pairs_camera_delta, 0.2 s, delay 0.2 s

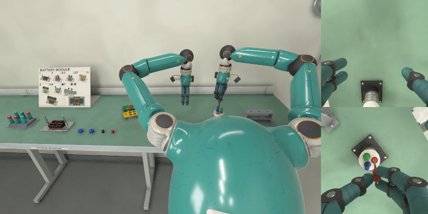R 325 -54 942, 2 87 49, -65 39 -66, 1, tips 0 -10 145, 12 10 146, -12 8 147. L 142 -51 985, 5 86 51, 15 -52 84, 85, tips 0 52 146, 12 -50 146, -12 -50 146. Camera 645, -5 -86 -51

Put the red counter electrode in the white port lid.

R: position x=+0 y=+5 z=+3 rotation rx=+0.0 ry=-0.1 rz=+0.1 grip=-1 thumb thumb_x=+0 thumb_y=+5 thumb_z=-2 index index_x=+0 index_y=-5 index_z=-2 middle middle_x=+0 middle_y=-4 middle_z=-2 | L: position x=+0 y=+0 z=+0 grip=+1 thumb thumb_x=+0 thumb_y=+0 thumb_z=+0 index index_x=+0 index_y=+0 index_z=+0 middle middle_x=+0 middle_y=+0 middle_z=+0
